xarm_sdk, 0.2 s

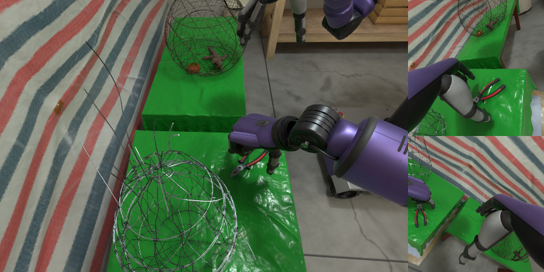R 762 36 353, 0 0 -100, 100 0 0, 168, tips 26 -18 216, 37 182 218, 7 183 219, -22 184 213, -49 181 180. L 821 345 79, 4 -3 -100, -70 71 -5, 102, tips 27 5 218, 26 -171 220, 11 -76 130, -17 -71 116, -37 -69 104. Camera 926 835 762, 8 -64 -77, -100 -7 -5
right.set_servo_cartesian([762.4, 35.9, 352.7, -179.8, 0.0, 90.0])
right.set_gripper_position(850)
right.move_thumb(26.1, -18.5, 216.2)
right.move_index(36.9, 182.3, 218.3)
right.move_middle(6.9, 183.1, 219.3)
right.move_ring(-21.9, 183.8, 212.8)
right.move_little(-49.1, 180.7, 180.0)
left.set_servo_cartesian([820.6, 345.1, 78.7, -177.1, 0.4, -135.4])
left.set_gripper_position(518)
left.move_thumb(27.3, 5.2, 217.7)
left.move_index(25.9, -170.6, 219.8)
left.move_middle(11.0, -76.0, 129.9)
left.move_ring(-17.1, -70.6, 115.6)
left.move_little(-37.3, -68.7, 103.8)

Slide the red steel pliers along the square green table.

right.set_servo_cartesian([762.5, 35.9, 352.6, -179.9, 0.0, 90.0])
left.set_servo_cartesian([807.6, 349.3, 99.5, -177.4, -0.1, -135.6])
left.set_gripper_position(597)
left.move_thumb(26.3, 17.2, 216.7)
left.move_index(25.9, -181.6, 217.8)
left.move_middle(11.0, -76.1, 130.1)
left.move_ring(-17.1, -70.6, 115.8)
left.move_little(-37.3, -68.0, 104.7)
